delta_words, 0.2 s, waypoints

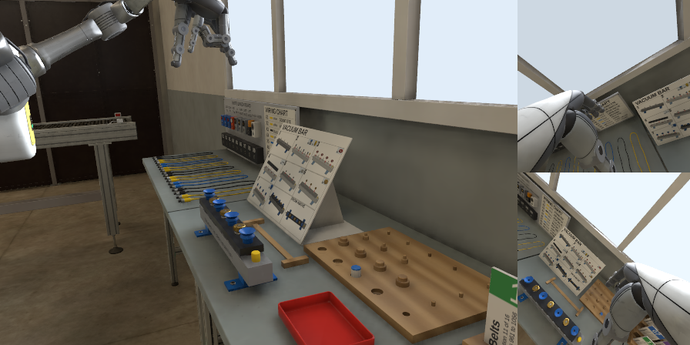R -103 -33 785, 0 100 0, 84 0 54, 74, tips 9 -10 133, 17 112 134, 6 47 81, -11 43 75. L -159 -91 1338, 0 100 0, -84 0 -54, 104, tips 9 10 133, 25 -112 135, 6 -113 135, -11 -113 131. Camera 415, -1 24 97, 100 5 0

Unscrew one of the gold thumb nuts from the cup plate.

R right 0 close 1t500500500i500500500m500500500r500501496 L right 0
